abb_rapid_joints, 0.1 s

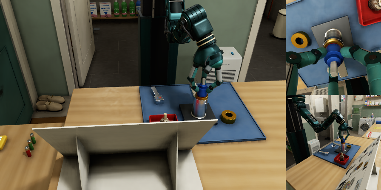R joints 5 43 87 26 -97 147, 616 0 1031, 0 -1 -100, -78 -62 0, 29, tips 0 -22 152, 20 12 152, -21 12 152. Torso joints 714. Base. Camera 1336 -332 1546, -80 13 -58, 16 99 0
MoveAbsJ [5.1,42.9,86.7,26.4,-97.4,147.2], vmax, fine, tool0;
g_MoveTo 29.3;
Set_thumb [0.0,-21.9,152.2];
Set_index [20.1,11.6,152.3];
Set_middle [-20.5,11.8,152.1];
Set_torso [713.8];
Set_base [0.0,0.0,0.0];

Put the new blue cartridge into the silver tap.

MoveAbsJ [5.2,42.0,86.6,26.4,-96.5,146.8], vmax, fine, tool0;
g_MoveTo 14.2;
Set_thumb [0.0,-10.4,147.2];
Set_index [6.1,3.6,145.3];
Set_middle [-7.4,3.7,145.9];
